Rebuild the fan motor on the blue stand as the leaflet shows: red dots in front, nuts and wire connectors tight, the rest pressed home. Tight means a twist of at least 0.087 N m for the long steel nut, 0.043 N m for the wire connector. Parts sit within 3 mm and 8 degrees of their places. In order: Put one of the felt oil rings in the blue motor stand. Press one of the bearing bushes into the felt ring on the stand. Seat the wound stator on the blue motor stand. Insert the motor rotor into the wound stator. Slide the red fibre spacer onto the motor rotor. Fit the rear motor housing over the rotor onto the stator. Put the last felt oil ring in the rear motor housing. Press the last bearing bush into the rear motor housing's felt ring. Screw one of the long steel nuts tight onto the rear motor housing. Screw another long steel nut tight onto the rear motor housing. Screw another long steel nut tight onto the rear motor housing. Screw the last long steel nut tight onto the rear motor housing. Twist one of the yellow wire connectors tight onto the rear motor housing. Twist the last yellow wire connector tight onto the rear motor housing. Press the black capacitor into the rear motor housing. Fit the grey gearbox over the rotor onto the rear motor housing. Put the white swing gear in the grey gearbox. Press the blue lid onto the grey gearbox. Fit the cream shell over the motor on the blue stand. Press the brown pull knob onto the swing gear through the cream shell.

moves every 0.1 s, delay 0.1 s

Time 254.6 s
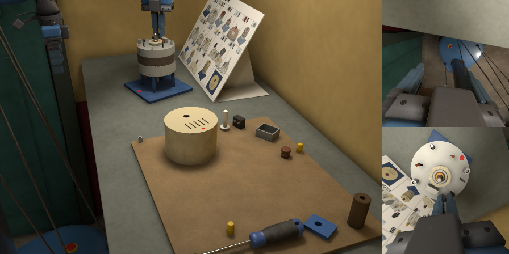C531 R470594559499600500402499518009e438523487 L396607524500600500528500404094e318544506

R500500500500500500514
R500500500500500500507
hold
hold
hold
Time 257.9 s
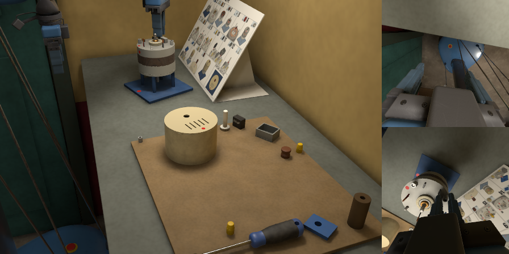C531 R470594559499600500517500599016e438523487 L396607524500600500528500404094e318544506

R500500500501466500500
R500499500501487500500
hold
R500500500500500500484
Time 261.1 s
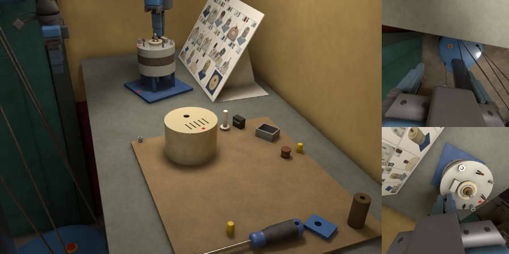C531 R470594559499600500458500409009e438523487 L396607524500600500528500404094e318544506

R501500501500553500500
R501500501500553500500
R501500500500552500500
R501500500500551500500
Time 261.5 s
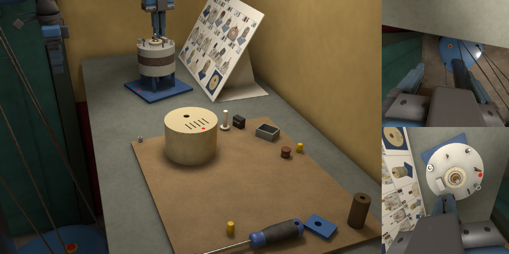C531 R470594559499600500405499468009e438523487 L396607524500600500528500404094e318544506

R501500500499535500500
hold
R501500500500502499500
hold
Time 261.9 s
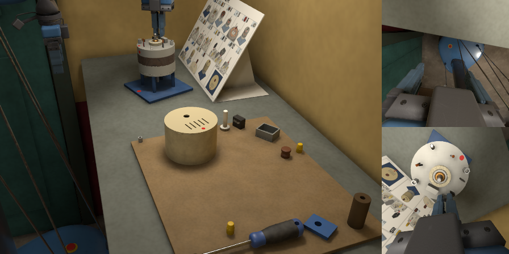C531 R470594559499600500402499518009e438522487 L396607524500600500528500404094e318544506

R501500500500500500500
hold
hold
R501500500500500500514
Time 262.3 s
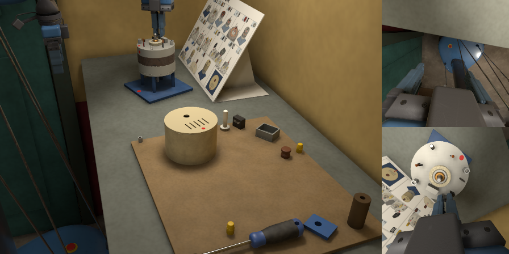C531 R470594559500600500402500518009e438523487 L396607524500600500528500404094e318544506

R501500500500500500507
hold
hold
R500500500500498500500
R500499500500482500500
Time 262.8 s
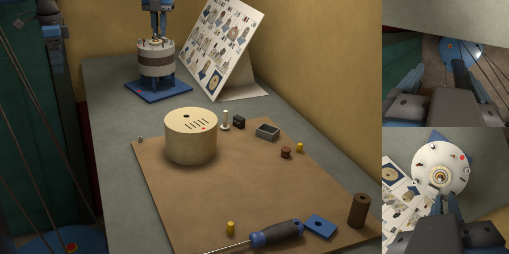C531 R470594559500600500402500518016e438523487 L396607524500600500528500404094e318544506

R499499500500461500500
R499499500500450500500
R500500500501448500500
R500500500501447500500
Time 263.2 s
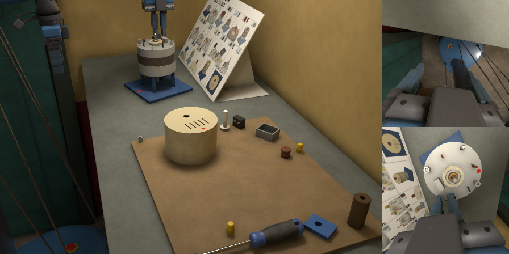C531 R470594559500600500408500460016e438522487 L396607524500600500528500404094e318544506

R500500500500447500500
R500500499500448500500
R500499499500448500500
R499500500500448500500
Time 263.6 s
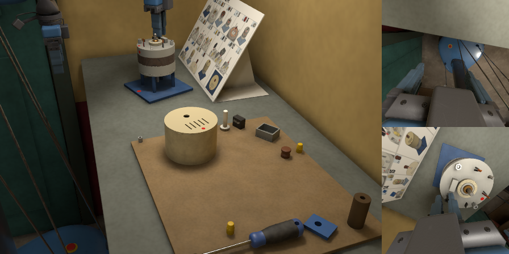C531 R470594559500600500465500406016e438523487 L396607524500600500528500404094e318544506

R499500500500448500500
R499500500500447500500
R500500500500447500500
R500500500500448500500
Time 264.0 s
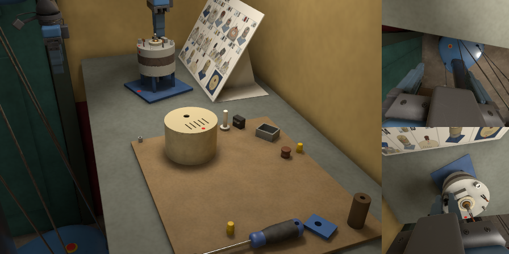C531 R470594559500600500535500406016e438523487 L396607524500600500528500404094e318544506

R500500499500448500500
R500499499500448500500
R500500499500447500500
R500500500500447500500
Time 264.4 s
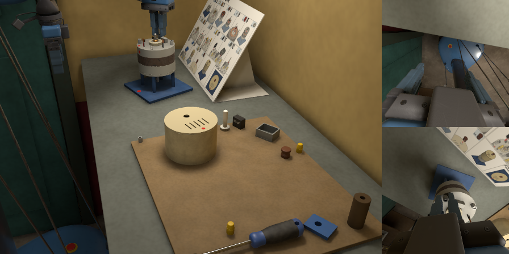C531 R470594559500600500595500469016e438523487 L396607524500600500528500404094e318544506

R500500500500448500500
R500500500500448500500
R500500500500448500500
R500499500501447500500
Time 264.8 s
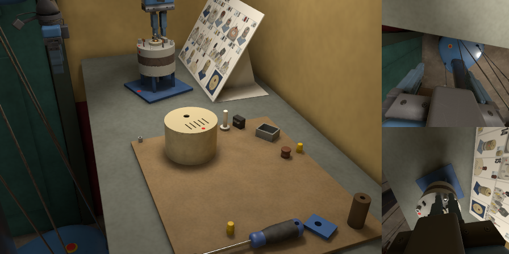C531 R470594559500600500592501538016e438523487 L396607524500600500528500404094e318544506

R499499500501447500500
R499500500500448500500
R500499500500448500500
R500499500500448500500
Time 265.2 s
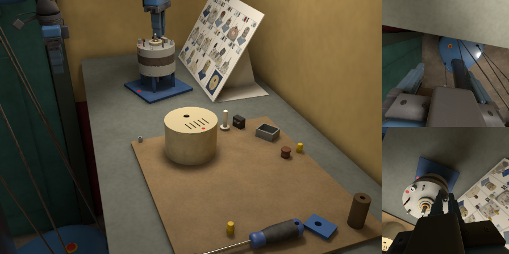C531 R470594559499600500527500596016e438523487 L396607524500600500528500404094e318544506

R500500500500449500500
R500500500500465500500
hold
R500499500500498500500
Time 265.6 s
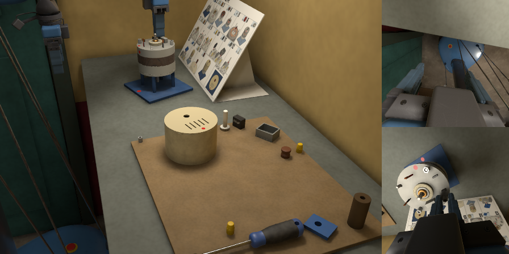C531 R470594559499600499468500595016e438523487 L396607524500600500528500404094e318544506

R500499500500500500484
R500500500
hold
hold
R500499501501500500500
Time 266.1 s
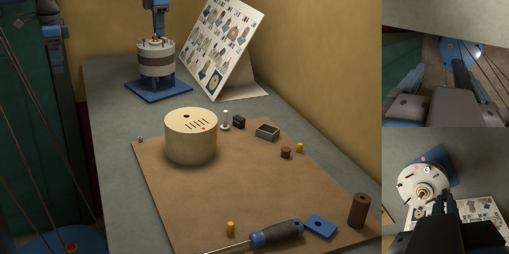C531 R470594559499600499467501594010e438523487 L396607524500600500528500404094e318544506

hold
R500499501500502500500
R500499501500518500500
R500499501500539500500
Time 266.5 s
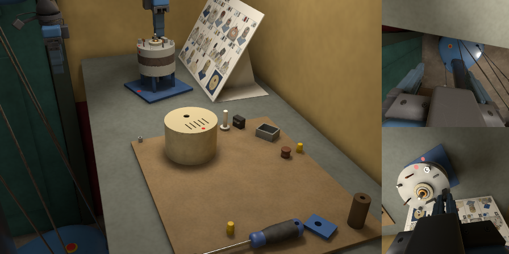C531 R470594559499600500468500595009e438523487 L396607524500600500528500404094e318544506

R500499501500550500500
R500499501500552500500
R500499501500553500500
R500499501500553500500
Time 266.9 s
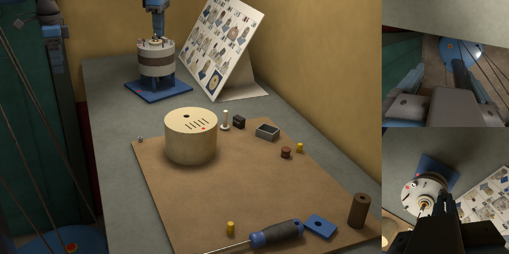C531 R470594559499600500534500594009e438523487 L396607524500600500528500404094e318544506

R500499501499553500500
R500499500499553500500
R500499500500553500500
R500499500500552500500
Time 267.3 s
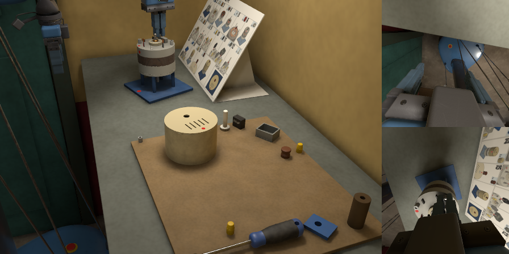C531 R470594559499600500587501549009e438523487 L396607524500600500528500404094e318544506

R500499501500552500500
R500499501500552500500
R500499501500553500500
R501499501500553500500
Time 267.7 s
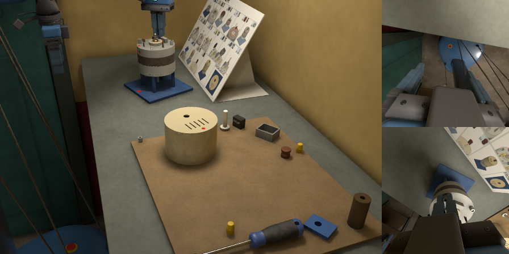C531 R470594559499600500592501461009e438523487 L396607524500600500528500404094e318544506

R501499501500552500500
R501499501500552500500
R501499501500553500500
R501499501500553500500
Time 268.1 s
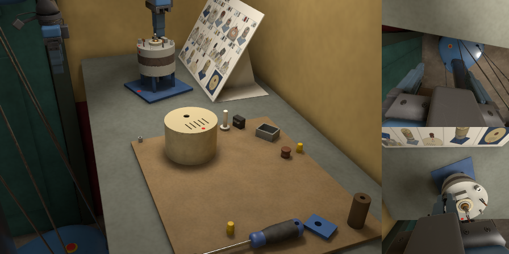C531 R470594559499600500536500407009e438523487 L396607524500600500528500404094e318544506

R501499501500552500500
R500499501500552500500
R501499501500553500500
R501499501499553500500
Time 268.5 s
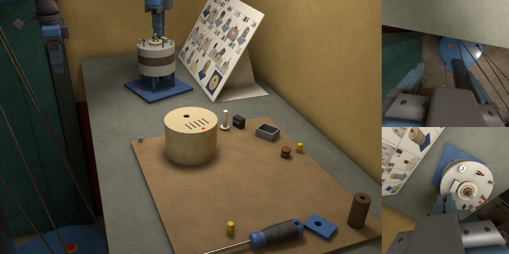C531 R470594559499600500458500409009e438523487 L396607524500600500528500404094e318544506

R501499501500552500500
R501499501500552499500
R501499501500553499500
R501499501500551500500
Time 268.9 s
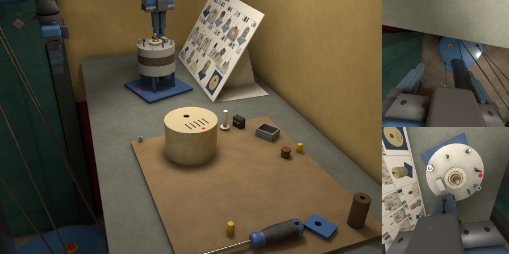C531 R470594559499600500405499468009e438523487 L396607524500600500528500404094e318544506

R501499501500534500500
R501499501500513500500
hold
hold
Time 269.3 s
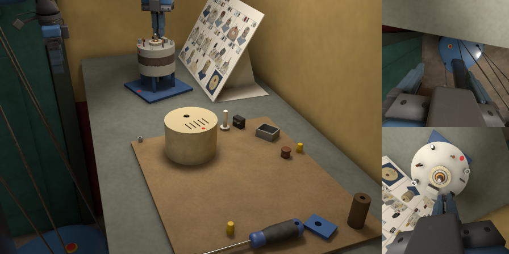C531 R470594559499600500402499518009e438523487 L396607524500600500528500404094e318544506

R501499501500500500515
R501499501500500500507
hold
hold
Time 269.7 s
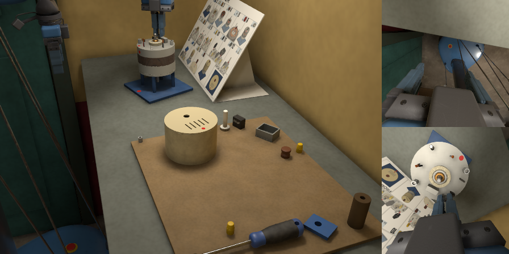C531 R470594559499600499402499519009e438522487 L396607524500600500528500404094e318544506

R500500499500491500500
R499500499500472500500
R499500499500457500500
R499499500501451500500
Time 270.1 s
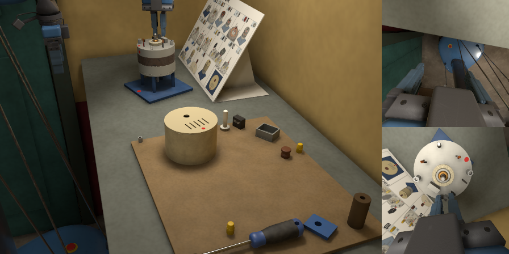C531 R470594559499600500400499499016e438522487 L396607525500600500528500404094e318544506

R500500500501450500500
R500501500500451500500
R500500500500451500500
R500499500500450500500
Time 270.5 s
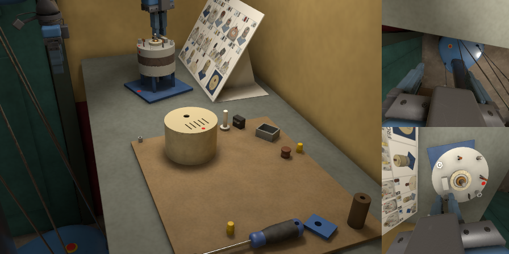C531 R470594559500600500427500431016e438523487 L396607524500600500528500404094e318544506

R500500499500450500500
R500500499500450500500
R500500500500451500500
R500500500500451500500
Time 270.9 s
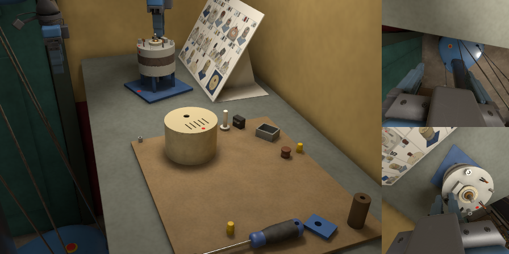C531 R470594559500600500495500400016e438523487 L396607524500600500528500404094e318544506

R499499500500450500500
R499499500500450500500
R500500500500451500500
R500500500500451500500
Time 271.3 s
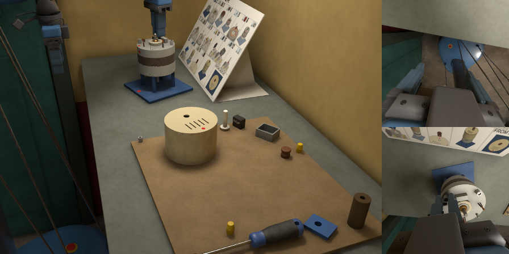C531 R470594559500600500566500425016e438523487 L396607524500600500528500404094e318544506

R500499500500450500500
R500499500500450500500
R500500499500451500500
R500500499500451500500
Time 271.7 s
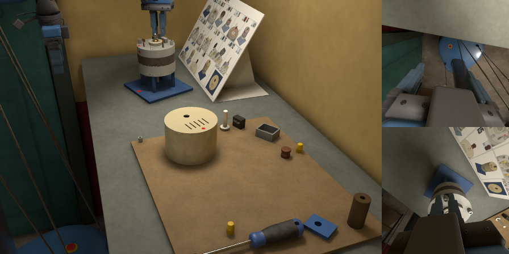C531 R470594559500600500600500491016e438523487 L396607524500600500528500404094e318544506

R500500500500450500500
R500500500500450500500
R500500500500458500500
R500500500500478500500
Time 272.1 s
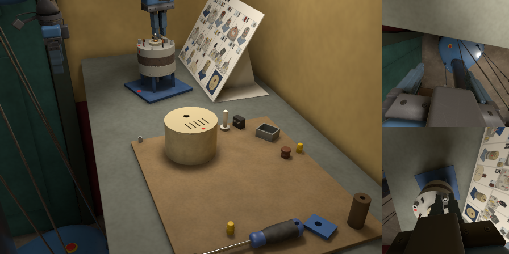C531 R470594559500600500579500562016e438523487 L396607524500600500528500404094e318544506

hold
hold
R499499499500500500484
hold
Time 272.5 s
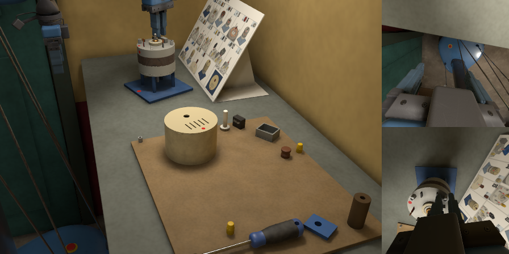C531 R470594559500600500565500576016e438523487 L396607524500600500528500404094e318544506

R500500500
hold
hold
hold
